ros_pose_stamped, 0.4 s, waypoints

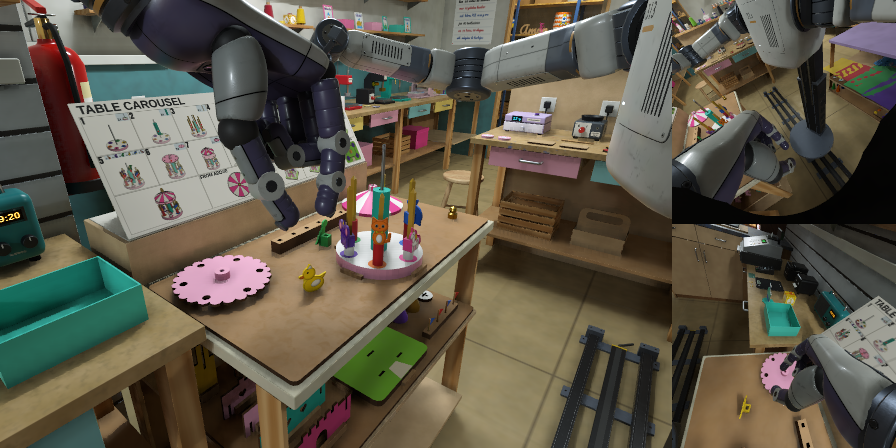R 634 -164 314, -21 27 -94, 77 64 1, 15, tips 15 26 124, 16 67 125, 6 43 74, -10 41 66, -21 39 59. L 402 318 385, -29 17 -94, 50 87 0, 6, tips 15 -32 124, 15 -62 125, 7 -43 74, -10 -40 66, -21 -39 59. Base. Camera 307 540 471, 29 -87 -39, -95 -32 0
right_pose: {position: {x: 0.6341, y: -0.1637, z: 0.3143}, orientation: {x: -0.420, y: -0.891, z: -0.079, w: 0.154}}
right_gripper: {position: 0.0147}
right_thumb: {thumb_x: 0.0153, thumb_y: 0.0257, thumb_z: 0.1241}
right_index: {index_x: 0.0156, index_y: 0.0674, index_z: 0.1253}
right_middle: {middle_x: 0.0059, middle_y: 0.0435, middle_z: 0.0739}
right_ring: {ring_x: -0.0101, ring_y: 0.0408, ring_z: 0.0658}
right_little: {little_x: -0.0211, little_y: 0.0390, little_z: 0.0593}
left_pose: {position: {x: 0.4017, y: 0.3182, z: 0.3853}, orientation: {x: -0.255, y: -0.952, z: -0.044, w: 0.166}}
left_gripper: {position: 0.0059}
left_thumb: {thumb_x: 0.0153, thumb_y: -0.0317, thumb_z: 0.1243}
left_index: {index_x: 0.0153, index_y: -0.0618, index_z: 0.1253}
left_middle: {middle_x: 0.0065, middle_y: -0.0435, middle_z: 0.0738}
left_ring: {ring_x: -0.0098, ring_y: -0.0403, ring_z: 0.0658}
left_little: {little_x: -0.0210, little_y: -0.0386, little_z: 0.0593}
base: {forward: 0.0000, left: 0.0000, turn_left: 0.000}

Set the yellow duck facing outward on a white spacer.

right_pose: {position: {x: 0.6035, y: -0.1636, z: 0.2394}, orientation: {x: -0.636, y: -0.758, z: -0.105, w: 0.104}}
right_gripper: {position: 0.0072}
right_thumb: {thumb_x: 0.0145, thumb_y: 0.0282, thumb_z: 0.1239}
right_index: {index_x: 0.0157, index_y: 0.0638, index_z: 0.1251}
right_middle: {middle_x: 0.0062, middle_y: 0.0443, middle_z: 0.0742}
right_ring: {ring_x: -0.0101, ring_y: 0.0401, ring_z: 0.0668}
right_little: {little_x: -0.0211, little_y: 0.0389, little_z: 0.0603}
left_pose: {position: {x: 0.4017, y: 0.3186, z: 0.3852}, orientation: {x: -0.255, y: -0.952, z: -0.044, w: 0.166}}
left_thumb: {thumb_x: 0.0152, thumb_y: -0.0311, thumb_z: 0.1240}
left_index: {index_x: 0.0151, index_y: -0.0617, index_z: 0.1253}
left_middle: {middle_x: 0.0065, middle_y: -0.0437, middle_z: 0.0737}
left_ring: {ring_x: -0.0098, ring_y: -0.0402, ring_z: 0.0659}
left_little: {little_x: -0.0215, little_y: -0.0388, little_z: 0.0592}
base: {forward: -0.0001, left: -0.0001, turn_left: 0.000}
